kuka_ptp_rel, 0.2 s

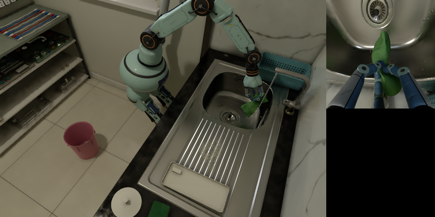R joints -2 31 92 -21 29 -33, 598 -23 836, 32 -16 -93, 61 79 8, 7, tips 0 1 146, -5 15 142, -17 2 141. Torso joints 182. Base. Camera 543 -959 1714, -31 56 -77, 88 47 -1

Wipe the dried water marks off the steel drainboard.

PTP_REL {A1 6.07, A2 -3.18, A3 0.99, A4 20.62, A5 0.23, A6 -22.92}
GRIP(15.4)
